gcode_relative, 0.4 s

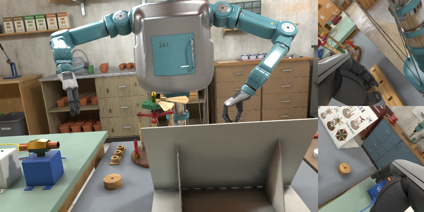R 458 -379 243, 0 1 -100, 93 37 0, 96, tips 15 -12 123, 21 106 124, 4 106 125. L 270 244 91, 0 0 -100, 1 100 0, 8, tips 15 -37 124, 21 -59 125, 4 -59 125. Base. Camera 1400 2 469, -97 -7 -25, -5 100 -8

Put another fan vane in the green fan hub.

T2 G91 G1 X-0.7 Y-1.4 Z37.9 A-0.5 B-0.1 C-2.0 S0.0
